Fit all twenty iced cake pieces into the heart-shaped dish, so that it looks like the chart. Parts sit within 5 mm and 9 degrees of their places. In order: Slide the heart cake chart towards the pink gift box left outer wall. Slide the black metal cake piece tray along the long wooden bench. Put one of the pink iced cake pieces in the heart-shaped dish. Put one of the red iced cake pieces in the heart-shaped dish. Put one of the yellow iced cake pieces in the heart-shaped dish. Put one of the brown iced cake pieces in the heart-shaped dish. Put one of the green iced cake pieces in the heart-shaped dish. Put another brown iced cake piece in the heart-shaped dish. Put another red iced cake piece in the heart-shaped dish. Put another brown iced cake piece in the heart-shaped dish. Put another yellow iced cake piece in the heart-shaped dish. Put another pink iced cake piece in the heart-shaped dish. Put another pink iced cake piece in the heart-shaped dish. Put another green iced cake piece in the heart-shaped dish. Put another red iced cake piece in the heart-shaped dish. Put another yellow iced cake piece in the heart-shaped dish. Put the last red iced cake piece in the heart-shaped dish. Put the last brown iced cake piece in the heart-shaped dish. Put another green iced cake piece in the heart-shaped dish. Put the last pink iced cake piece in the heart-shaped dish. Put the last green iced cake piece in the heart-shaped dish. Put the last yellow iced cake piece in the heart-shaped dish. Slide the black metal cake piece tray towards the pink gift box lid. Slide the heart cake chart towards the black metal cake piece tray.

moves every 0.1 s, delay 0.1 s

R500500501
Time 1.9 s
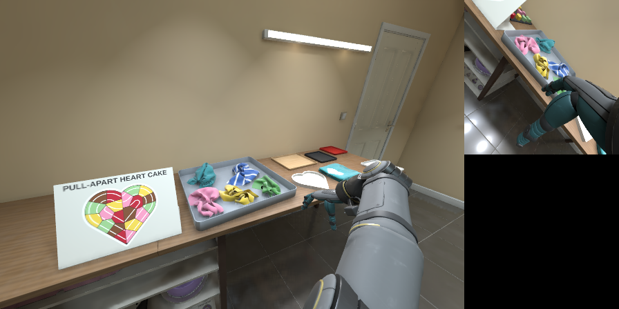C522 R565593341500600500453500588081t513490603i518589604m503589605e526560264 E471522

E507510
E522535
E543568
E559595
E565603
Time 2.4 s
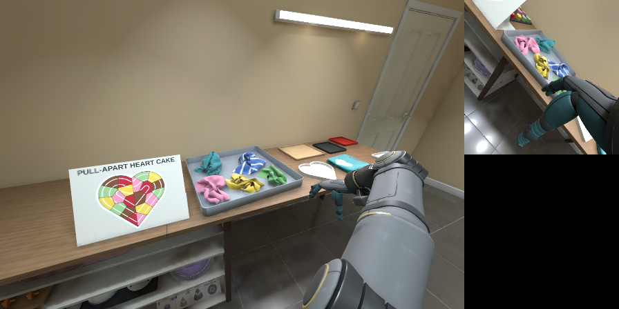C528 R573591336500600500459500591081t513490603i518589604m503589605e529557262 E475528

E556588
E536557
hold
hold
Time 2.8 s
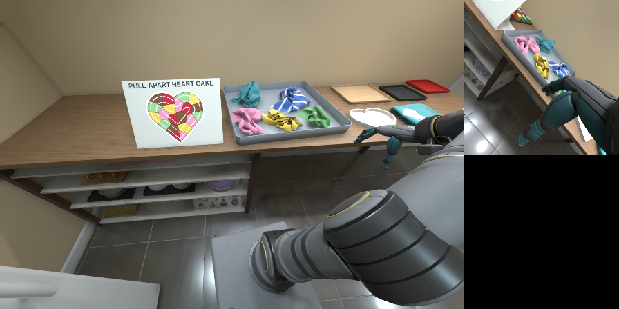C550 R597581318500600500482500598081t513490603i518589604m503589605e537548256 E489550

hold
hold
hold
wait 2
B504504499
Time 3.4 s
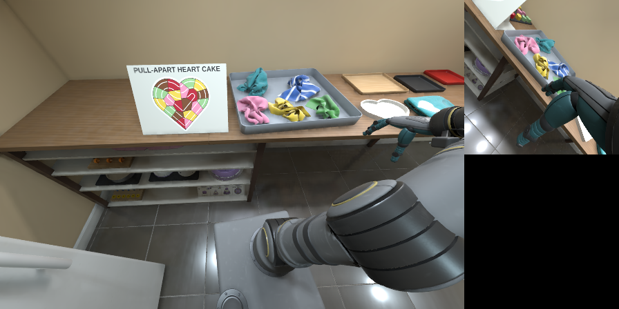C552 R599580316500600500484500599081t513490603i518589604m503589605e538547256 E490552

B510511497
B517519496
B524526494
B530532492
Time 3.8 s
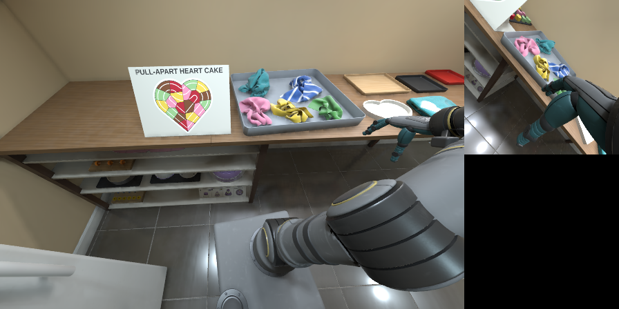C552 R599580316500600500484500599081t513490603i518589604m503589605e539547255 E490552

B536538491
B540544490
B544548489
B547551487
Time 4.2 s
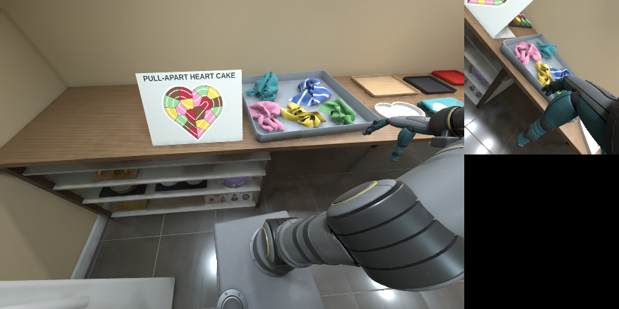C552 R599580316500600500484500599081t513490603i518589604m503589605e541547254 E490552

B550553487
B551554487
B550553487
B549552487
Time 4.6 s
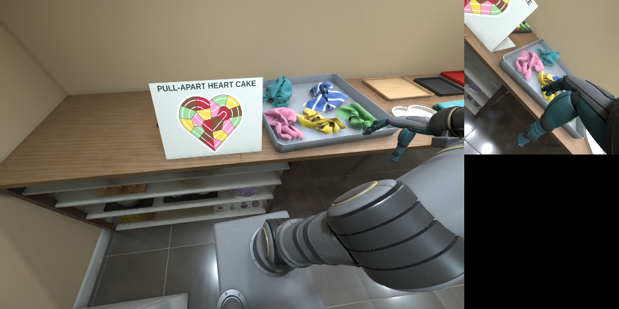C552 R599580316500600500484500599081t513490603i518589604m503589605e541547254 E490552

B546550488
B543547489
B539542490
B534536491
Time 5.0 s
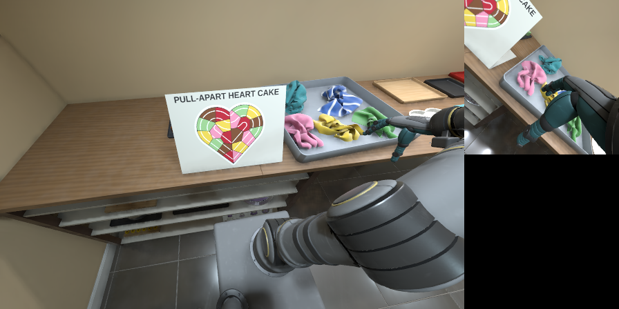C552 R599580316500600500484500599081t513490603i518589604m503589605e541547254 E490552

B528530493
R501500500 B522524494
B515517496
B508509498
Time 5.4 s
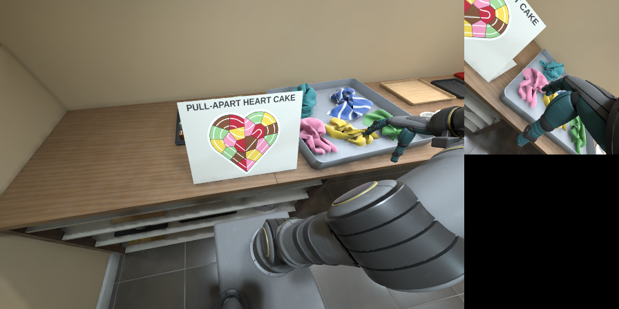C552 R599580316500600500484500599081t513490603i518589604m503589605e539547255 E490552

hold
hold
hold
hold
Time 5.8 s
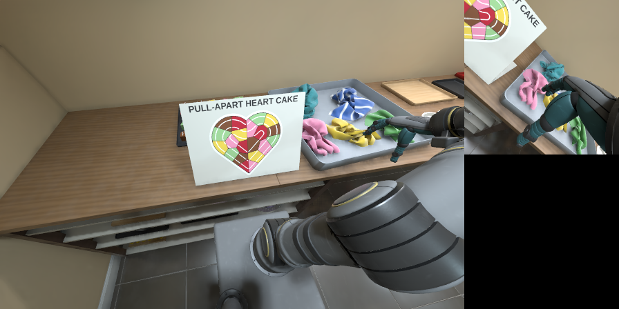C552 R599580316500600500484500599081t513490603i518589604m503589605e538547256 E490552

hold
R500498501
R500493501e500493500
R500486501e500486500
R500478501e500478500
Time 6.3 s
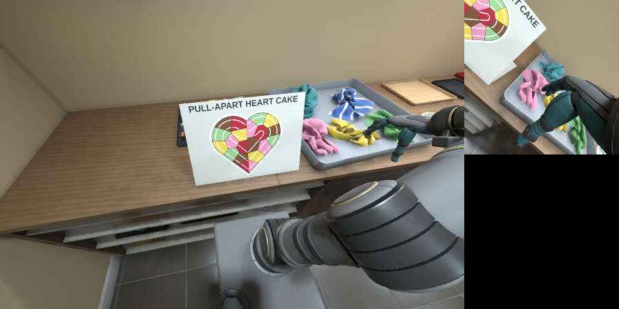C552 R599580316500600500484500599081t513490603i518589604m503589605e538547256 E490552

R500470501e500473501
R500466501e500471502
R500467501e500470502
R500467501e500470501
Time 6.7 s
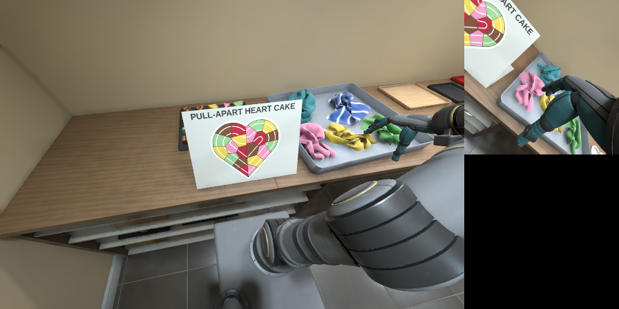C552 R599579316500600500484500599081t513490603i518589604m503589605e538548256 E490552

R500469501e500470500
R500469501e500470500
R500470501e500470500
R500471501e500470500
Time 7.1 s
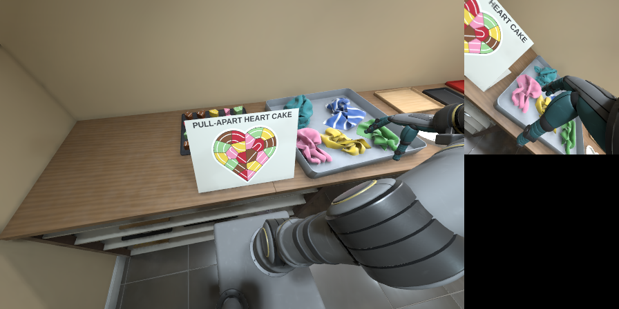C552 R599579316500600500484500599081t513490603i518589604m503589605e538548256 E490552

R500471501e500470500
R500471501e500470500
R500471501e500470500
R500470501e500470500
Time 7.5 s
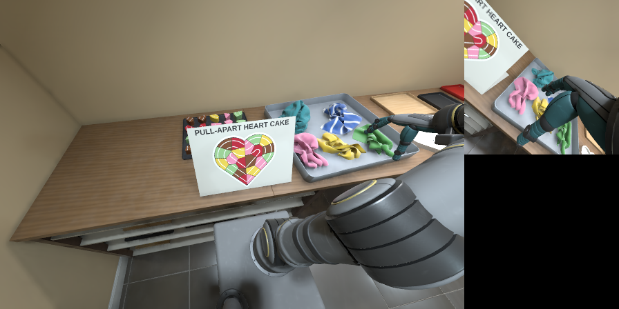C552 R599579316500600500484500599081t513490603i518589604m503589605e538548256 E490552

R500473501e500470499
R500478501e500472497
R500486501
hold
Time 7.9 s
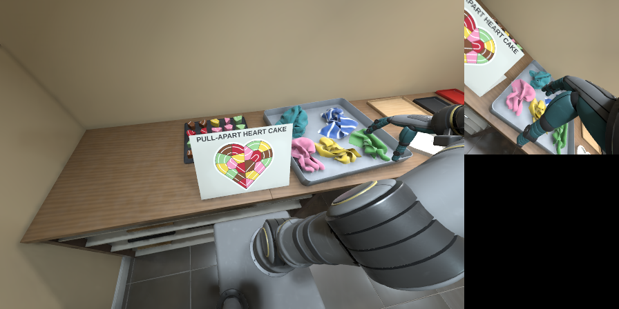C552 R599580316500600500484500599081t513490603i518589604m503589605e538548256 E490552

hold
hold
hold
hold
R498502504499500501500
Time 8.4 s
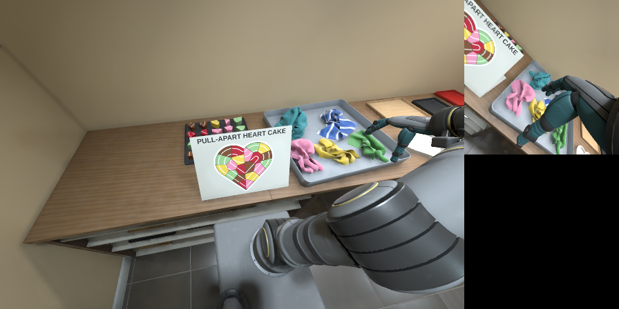C552 R599580316500600500484500599081t513490603i518589604m503589605e538547256 E490552

R496506508497501503500t500502501i500498501m500498500
R492512515494502507500t500504501i500497501
R488518522492503510500t500502501i500498501
R483524529489504514500t500505501i500497501m500499500
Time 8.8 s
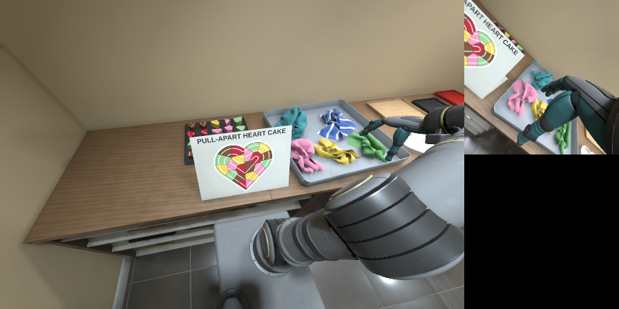C552 R598582318496600497485503599081t513492604i518587605m503588605e538547258 E490552

R481529534487505516500t500503500m500497500
R479532537486506518500t500503501i500499500m500499500
R478534538485506518500t500510502i500495501m500497500
R478535539485506518500t500502500i500498500m500495500
